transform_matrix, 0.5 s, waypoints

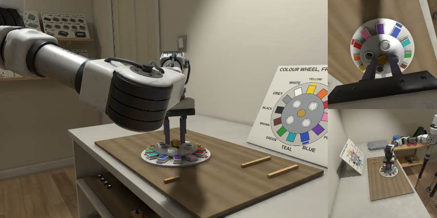R 668 12 62, 0 0 -100, -96 28 0, 34. Base. Camera 285 -664 273, 45 88 -15, 89 -46 -3
matrix: -0.285 -0.959 0.000 0.668 -0.959 0.285 -0.001 0.012 0.000 0.000 -1.000 0.062; gripper: 0.034
base: 0.000 0.000 0.000

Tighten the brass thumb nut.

matrix: 0.343 -0.939 0.001 0.668 -0.939 -0.343 0.000 0.012 0.000 -0.001 -1.000 0.062
